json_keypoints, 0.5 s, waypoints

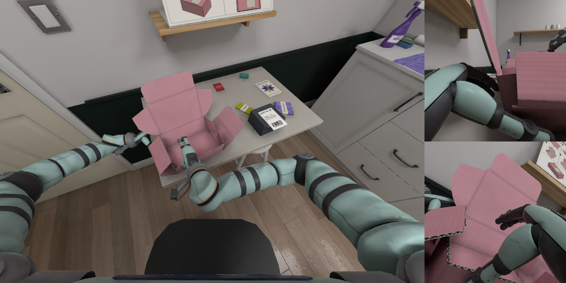R 405 112 852, 46 42 -78, 82 13 55, 81, tips 12 -12 103, 18 89 104, 3 89 105. L 499 217 792, -20 -86 -47, -75 44 -49, 79, tips 41 24 93, 18 -68 105, 3 -67 105. Base. Head 0 47. Camera 160 2 1313, 54 0 -84, 0 -100 0
{"right": {"points": [349.7, 62.4, 946.2, 363.9, 105.8, 824.4, 446.6, 118.8, 880.2], "thumb": [11.9, -12.3, 102.5], "index": [17.8, 89.3, 103.8], "middle": [3.4, 89.2, 105.0]}, "left": {"points": [523.7, 320.5, 848.2, 462.0, 239.3, 767.9, 536.3, 195.2, 816.5], "thumb": [41.1, 24.0, 93.1], "index": [17.8, -68.3, 105.3], "middle": [3.0, -67.4, 105.2]}, "base": [0.0, 0.0, 0.000], "head": [0.002, 0.821]}

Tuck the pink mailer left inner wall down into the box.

{"right": {"points": [354.2, 67.3, 944.9, 372.9, 111.7, 825.2, 450.3, 123.1, 879.3], "thumb": [13.8, -8.6, 103.7], "index": [17.7, 89.7, 103.5], "middle": [3.4, 88.8, 105.3]}, "left": {"points": [507.9, 315.5, 847.2, 453.0, 229.0, 769.1, 526.3, 192.3, 814.4], "thumb": [46.0, 20.0, 94.3], "index": [17.7, -64.9, 105.3]}, "head": [0.005, 0.821]}
